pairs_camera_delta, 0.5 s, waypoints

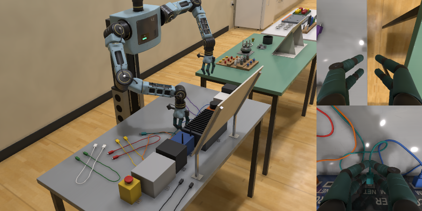R 130 127 1805, 6 89 45, 61 -39 69, 0, tips 19 -4 131, 19 5 131, -19 15 130, -19 -12 130. L 358 -237 2274, 5 87 49, 60 -42 68, 24, tips 19 20 131, 19 -20 131, -19 -21 131, -19 21 131. Base. Camera 1051, -6 -87 -49

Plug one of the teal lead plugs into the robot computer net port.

R: position x=+3 y=+1 z=-2 rotation rx=-0.1 ry=+0.1 rz=-0.1 thumb thumb_x=+0 thumb_y=+30 thumb_z=-21 index index_x=+0 index_y=-41 index_z=-37 middle middle_x=+0 middle_y=-42 middle_z=-31 ring ring_x=+0 ring_y=+41 ring_z=-32 | L: position x=+1 y=+0 z=+0 grip=+1 thumb thumb_x=+0 thumb_y=+1 thumb_z=+0 index index_x=+0 index_y=+0 index_z=+0 middle middle_x=+0 middle_y=-1 middle_z=+0 ring ring_x=+0 ring_y=+0 ring_z=+0 | base forward=+0 left=+0 turn_left=+0.0
